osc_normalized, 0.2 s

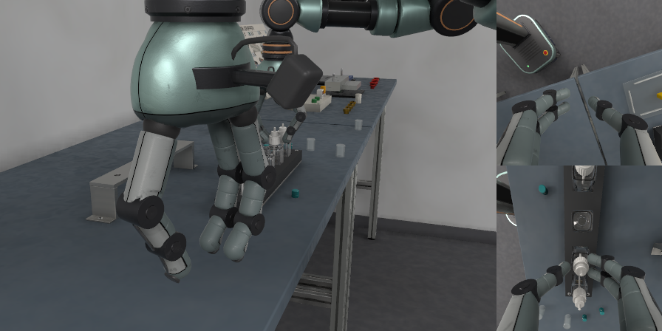R 368 -355 932, 0 0 -100, 98 -18 0, 25, tips 0 -22 146, 12 20 146, -12 20 146. L 421 333 1013, 0 0 -100, 60 80 0, 26, tips 0 22 146, 12 -21 146, -12 -21 147. Base. Camera 374 656 1164, 5 -96 -28, -100 -5 0

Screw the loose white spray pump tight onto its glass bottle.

[0.000, -0.006, 0.001, 0.000, 0.001, 0.692, 0.61, 0.000, 0.000, 0.000, 0.000, 0.000, 0.000, 0.000, 0.000, 0.000, 0.000, 0.000, 0.000, 0.000, 0.000, 0.000, 0.59, 0.000, 0.000, 0.000, 0.000, 0.000, 0.000, 0.000, 0.000, 0.000, 0.000, 0.000, 0.000]
